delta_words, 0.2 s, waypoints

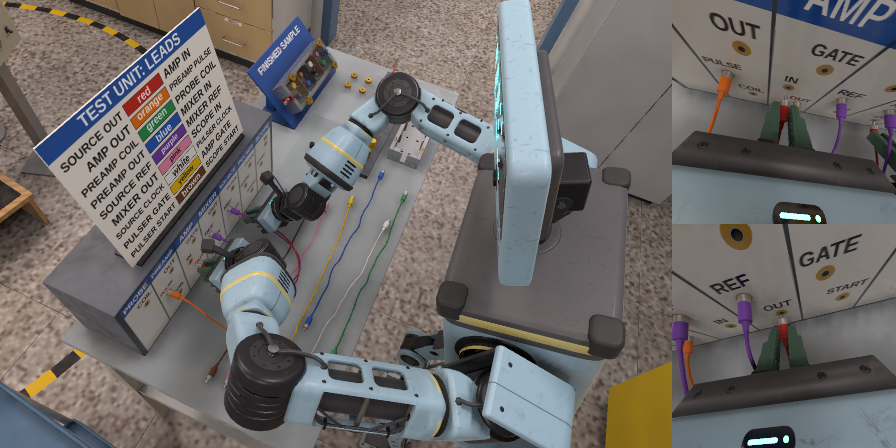R -124 975 669, -68 69 24, 39 7 92, 13. L -200 925 488, -66 70 28, 39 0 92, 13. Base. Camera 1895, 9 82 56, 99 -10 0

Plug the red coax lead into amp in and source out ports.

R left 3 up 1 away 2 close 13 L left 5 away 3 tipaway 0 close 13 B500500500
